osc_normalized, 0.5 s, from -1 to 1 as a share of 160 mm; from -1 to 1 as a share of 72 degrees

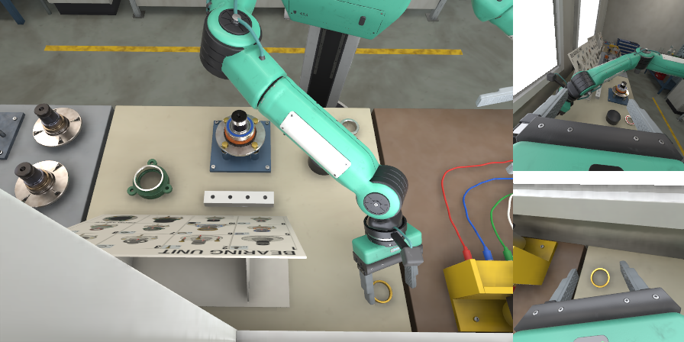R 722 275 65, 52 42 -75, 63 -78 0, 77. L 502 320 306, 40 -89 -24, -91 -41 3, 110. Camera 891 64 717, -43 -15 -89, -34 94 0

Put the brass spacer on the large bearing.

[-0.019, 0.004, -0.194, 0.000, 0.000, 0.000, -0.19, 0.000, 0.000, 0.000, 0.000, 0.000, 0.000, -1.00]
